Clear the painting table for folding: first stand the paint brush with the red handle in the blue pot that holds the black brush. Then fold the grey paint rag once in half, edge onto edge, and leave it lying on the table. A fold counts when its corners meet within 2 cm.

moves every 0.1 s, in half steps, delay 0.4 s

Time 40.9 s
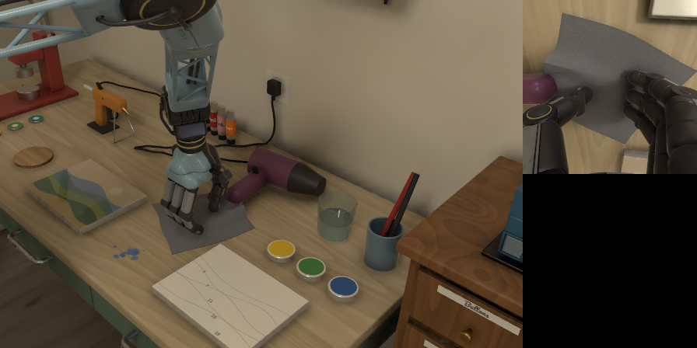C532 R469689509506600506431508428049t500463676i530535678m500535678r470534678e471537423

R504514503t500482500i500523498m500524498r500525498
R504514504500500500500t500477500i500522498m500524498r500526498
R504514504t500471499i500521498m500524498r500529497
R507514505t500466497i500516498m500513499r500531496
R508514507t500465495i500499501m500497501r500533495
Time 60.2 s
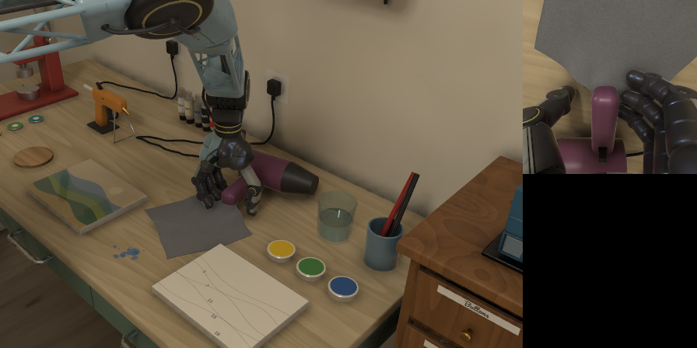C532 R484690523498600502414497551067t500436676i530532678m500527674r470520677e469545436

R501512497t500511500
Rt500511500
Rt500503499i500499499r500498499
R501508497t500504499i500495499m500499502r500494499
R501506497t500506499i500501500m500505502r500509499
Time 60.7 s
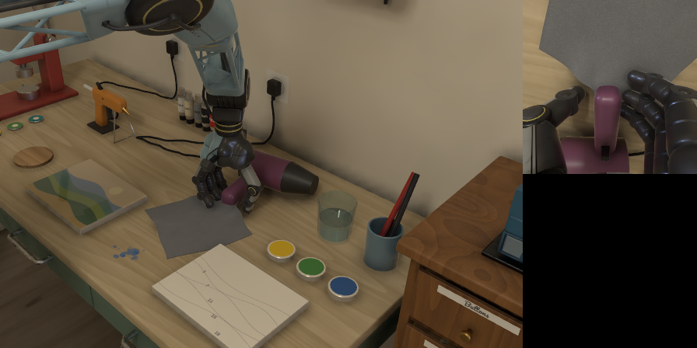C532 R484689523499600501414498551055t500450676i530533678m500529676r470525679e468543436

R501500497t500506500m500506502r500511499
R501494497m500507503r500511499
R501488502i500501500m500506502r500504500
R503482505m500501500
R504478509m500499499r500498500
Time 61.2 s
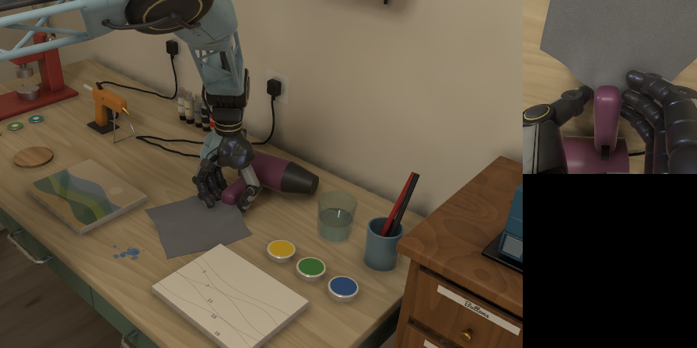C532 R485689522499600500414499551045t500461676i530532678m500529676r470528678e468543436

R506480513
R507490514m500499500
R509500513
R508504512
R507502510
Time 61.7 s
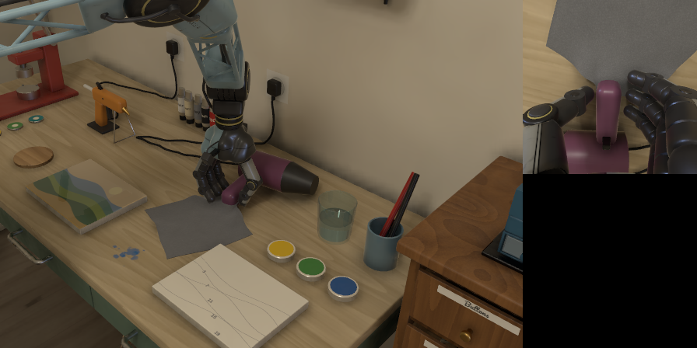C532 R485685523500600500414500551047t500464676i530534678m500534678r470534678e468541437

R503502505
hold
hold
hold
R501500497t500503500i500497500m500497500r500497500
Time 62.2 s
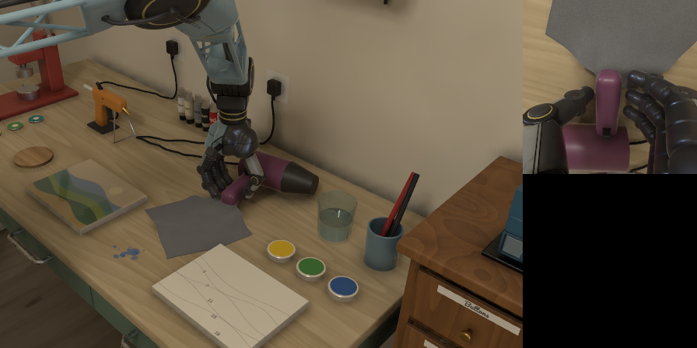C532 R487685527500600500414500551046t500464676i530533678m500534678r470534678e467542439

R500500496t500505500i500495500m500495500r500496500
Rm500495500r500496500
Rt500501500i500500501m500499500r500500501
R500506500t500505499i500498500m500498500r500498500
R500512500t500509498i500496499m500496499r500496499
R500516500t500511497i500494498m500495498r500494498
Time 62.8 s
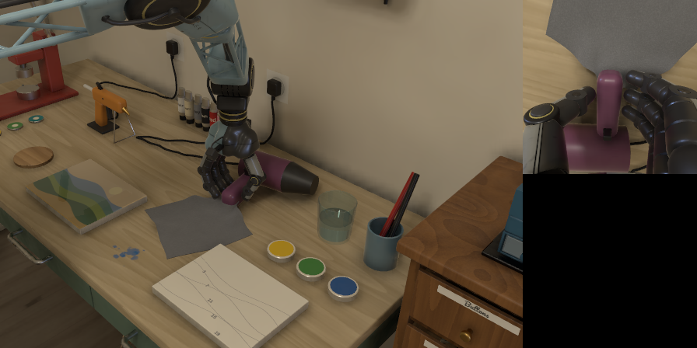C532 R487685526500600500414500551040t500467676i530530678m500530678r470531678e467542438

R498516501t500507498i500497499m500496499r500497499
R498518501i500497500r500497500
R498524501t500506499
R500524500i500497500
R500526500
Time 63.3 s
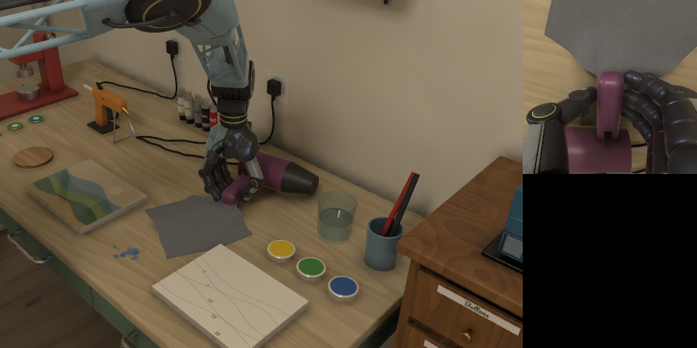C532 R487687526500600500414500551034t500471675i530528677m500528677r470528677e467543439

R500528500
R500528500
Rt500506499
hold
hold
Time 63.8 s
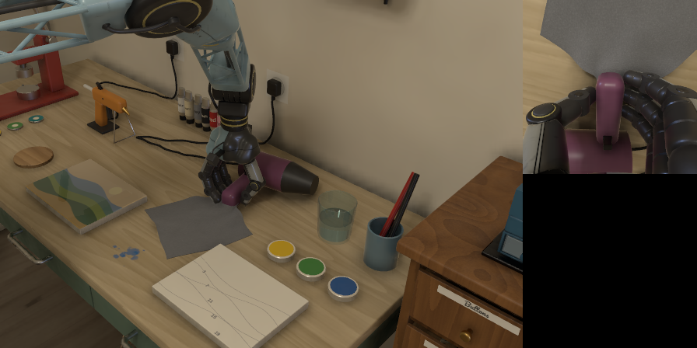C532 R487689526499600499414499552034t500470675i530527676m500527677r470528678e468545439

R499510498t500512497i500495501m500495499r500495499
R499498498t500520493i500491500m500491498r500491498
R499492498t500524491i500489498m500489497r500489497
R502486499m500489497
R509480504502504495500t500524491i500488498m500488497
R513480509503508496500
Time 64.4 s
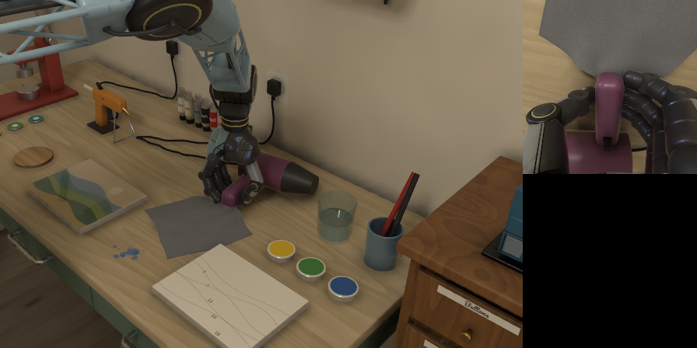C532 R487689526498600499414499552034t500470676i530527676m500527677r470527678e468546439

R521488516501514497500r500488496
R528494520501520497500
R533496521501522497500
R533496521503522496500
R531498522503522496500
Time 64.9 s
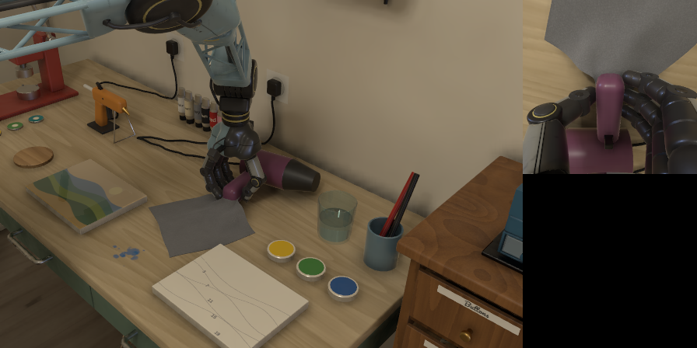C532 R488686527499600499415499553032t500471676i530526676m500527678r470527678e467543439

R530502521503520496500
R521506514503514496500
R509510504
R500512500500504496500
R500512500
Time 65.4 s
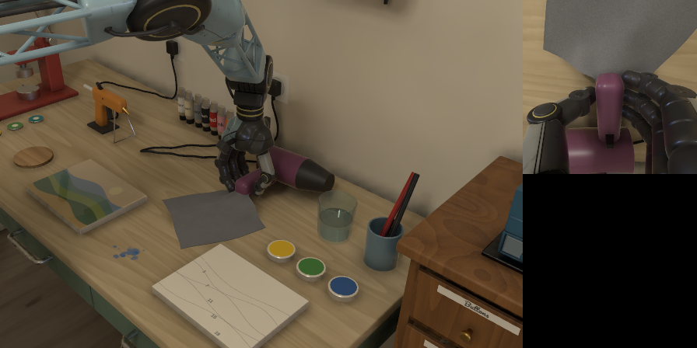C532 R496685532498600499426499568032t500471676i530525676m500526678r470528678e466548443

hold
R502504499
hold
hold
Rr500488497
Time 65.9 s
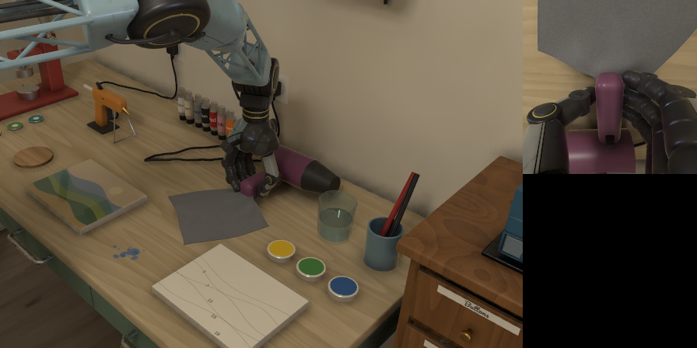C532 R499687534499600500431499572032t500471676i530525677m500526678r470528678e466551445

R500502500t500517494i500494498m500493497r500492498
Rt500503498i500503500m500502499r500501500
Rt500494500i500509501m500507500r500506500
Rt500493501i500510502m500508501r500507501
Rt500492500i500510502r500506500
Rt500496500m500503500r500503500
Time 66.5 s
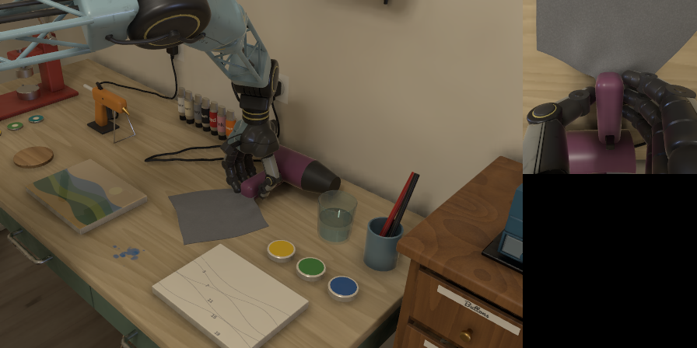C532 R499688534499600500431499572033t500471676i530525677m500527678r470528677e466551445

Ri500501500r500501500
Ri500499500r500499500
Rt500501500
hold
hold
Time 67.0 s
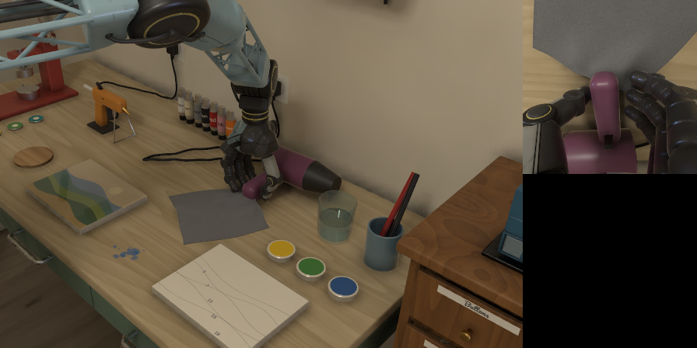C532 R499688534500600500431500573049t500462676i530536678m500535678r470535678e466551445

R500498500t500502500
R500486500
R498470501
R497450499t500502500
R494442496500492500500
R481446485500468500500
R466456472500444500500t500501500
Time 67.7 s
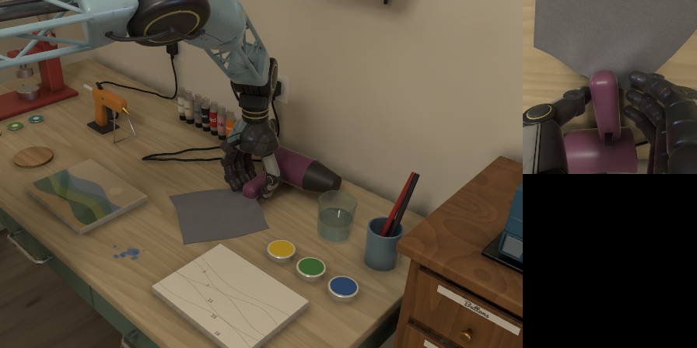C532 R499687534500600500431500573049t500463676i530535678m500535678r470535678e466550445

R457464463498428501500t500499500
R453468461498424501500t500499500
R452476462498422501500
R452478462498422501500
R452490462499422503500
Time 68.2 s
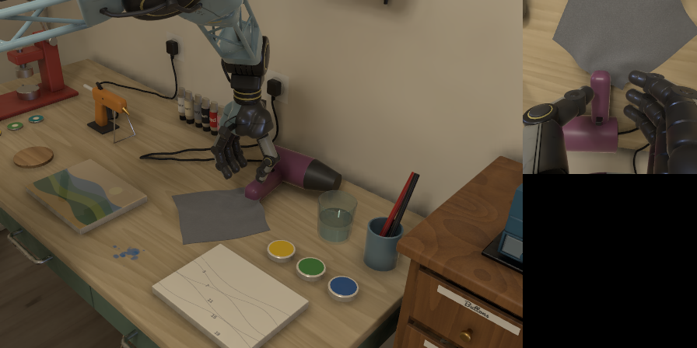C532 R494674530501600500414500551047t500464676i530535678m500535678r470535678e466539439

R454500463499426503500
R461508468498438501500
R471506479500452500500
R483502488498474501500
hold
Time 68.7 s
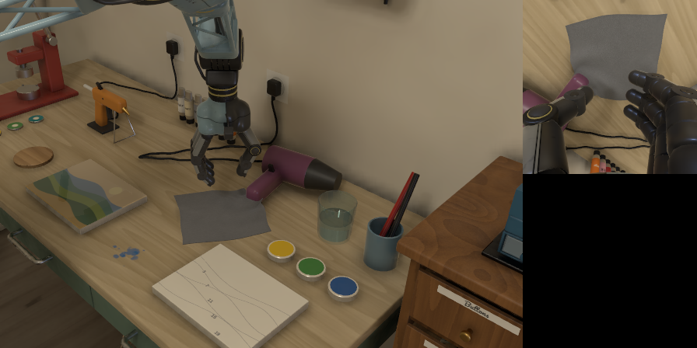C532 R483668521501600500401501489048t500463676i530535678m500535678r470535678e468531428

hold
hold
Rt500511500i500511500m500511500r500511500
Rt500512501i500514501m500514501r500514501
Rt500512501i500514501m500514501r500514501
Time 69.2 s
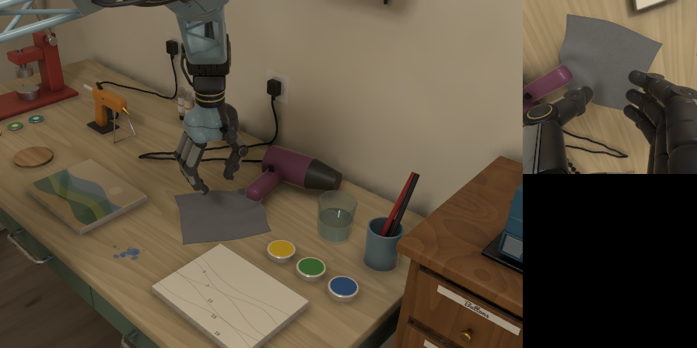C532 R477669516500600500411500455048t500463676i530535678m500535678r470535678e469530423

Rt500513500i500513500m500513500r500514500
Rt500512499i500511499m500511499r500512499
Rr500508499
hold
hold
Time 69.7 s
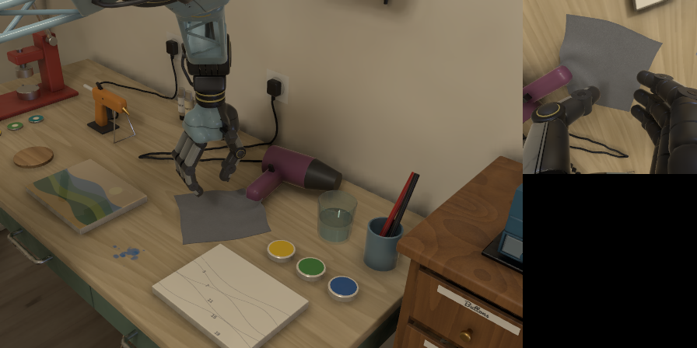C532 R477669516500600499410500456051t500473677i530547679m500547679r470547679e469531423

hold
R507510501502506499500
R515522504502516499500
R522534504501526502500e508534507
R526540507500530500500
R525546505500526500500
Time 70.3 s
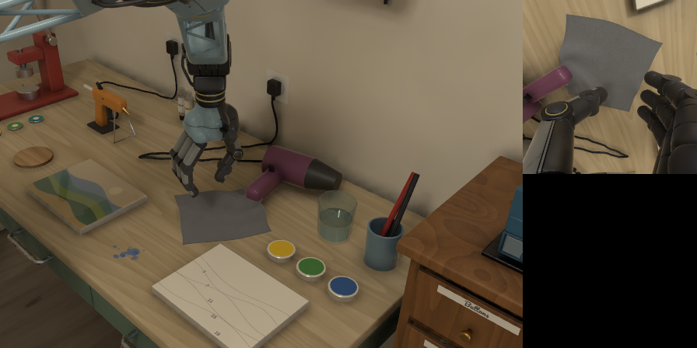C532 R477670516500600499410500456049t500485676i530558678m500558678r470558678e469531423

R521548505500518500500
R515550504500510500500
R513548503
R508540503
R503530501
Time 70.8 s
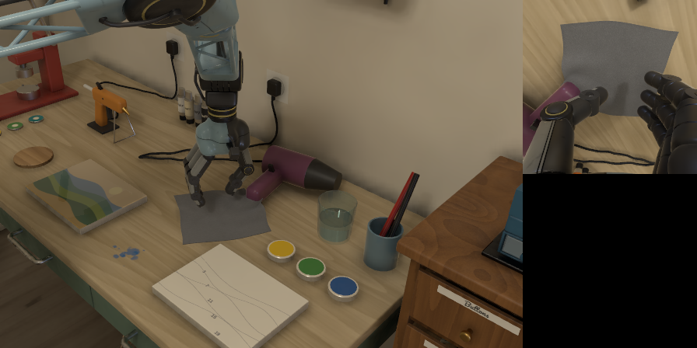C532 R482678517500600500403500475049t500485676i530558678m500558678r470558678e470538426

R503520501
R500514500
R500510500
Rt500498501
Rt500497502
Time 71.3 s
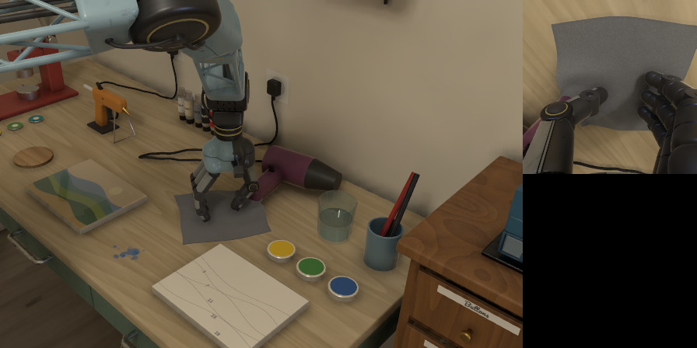C532 R485690518499600500402499479049t500485676i530558678m500558678r470558678e471547429

hold
Rt500495503
R498510501502496499500
R496510502502490499500t500493503
R496510504500486500500
R494510505500482500500t500492503
R493510508500480500500
R493510508500480500500t500493502
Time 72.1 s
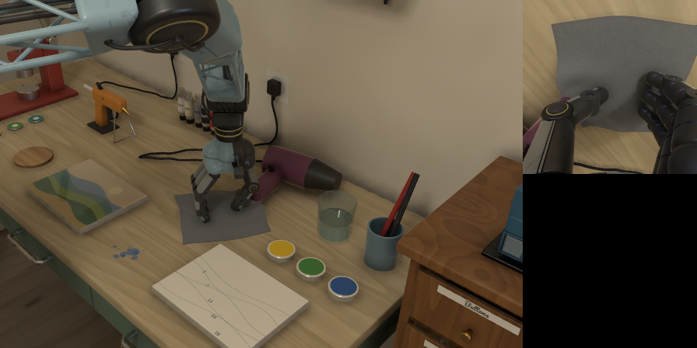C532 R485690518500600500402500478049t500486676i530559678m500559678r470558678e471547429

R491510509501480502500t500495501
R490510507499480503500t500497500
R494510505499482503500t500499500
R494510505500486500500t500502499
Rt500504499
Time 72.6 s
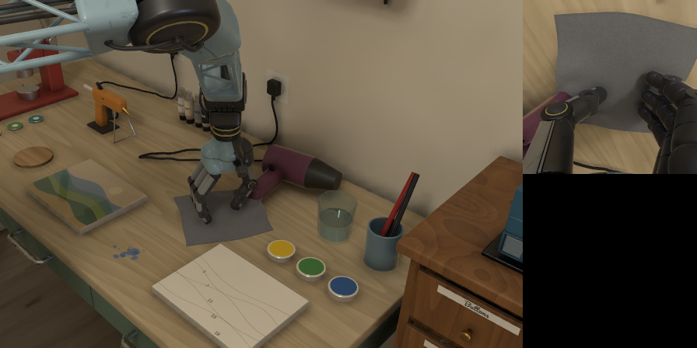C532 R484690519501600500406501465051t500484677i530559678m500558678r470558678e471547429

R496510502t500506499
Rt500507500
Rr500502501
Rt500502501
Rt500502500i500489500m500488500r500489500
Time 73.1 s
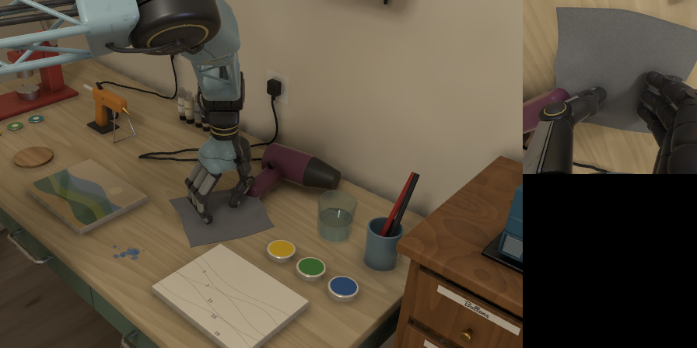C532 R483690520500600500411500453050t500484676i530559678m500557678r470557678e471548430

Rt500510495i500487501m500488501r500487500
Rt500514491i500492502m500486500
Ri500493502m500487499
Rt500506495i500493502m500488499r500496500
Rt500500499i500492502m500489500
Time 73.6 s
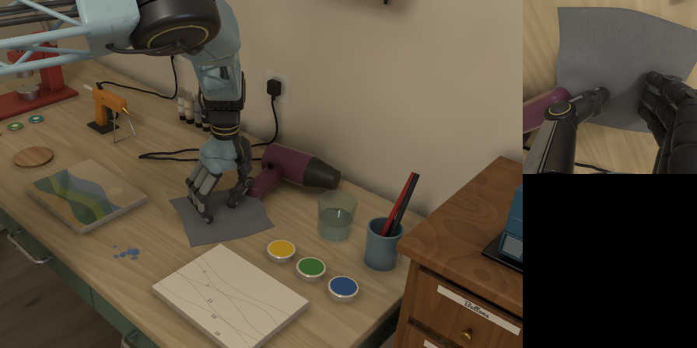C532 R483690520500600500412500453044t500489676i530557678m500556678r470557678e471548430

Rt500495503i500491501m500490500
Rt500491505i500490501m500490500
Rt500491505i500490501m500490499
Rt500491505m500490499
Ri500490501m500490499
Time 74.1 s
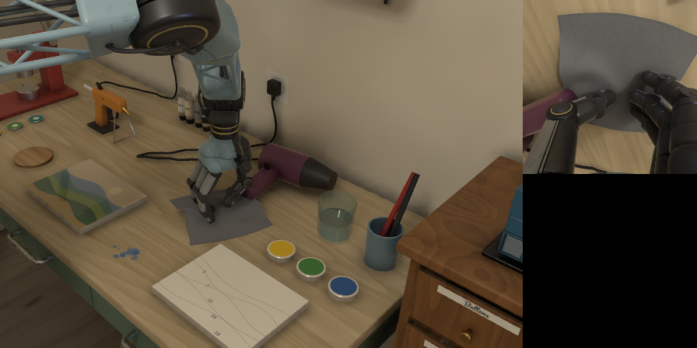C532 R483690520500600499412499453017t500497670i530552679m500537677r470545678e471549430

R501512502504498498500t500499502i500490501m500490499
Rt500505498i500490501m500490498
Rt500510495i500490501m500490498
Rt500514492i500489500m500490497
Rt500506496m500490497
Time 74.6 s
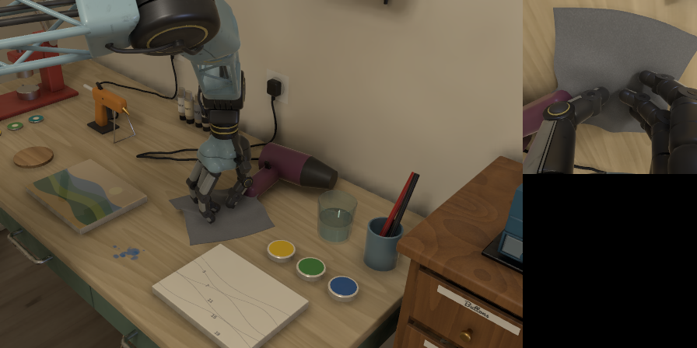C532 R482690520499600498411498454012t500487676i530550680m500522677r470544678e471549431

Rt500503498i500489500m500490497
Rt500503498
R503512501i500490501
Rt500505498
Rt500507497
